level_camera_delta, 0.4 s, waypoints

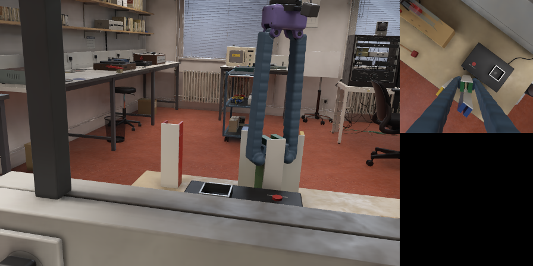R 167 234 756, 0 100 0, -95 0 -31, 45. Camera 1223, 1 25 97, 100 -4 0

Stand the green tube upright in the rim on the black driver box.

R495402497500516500488
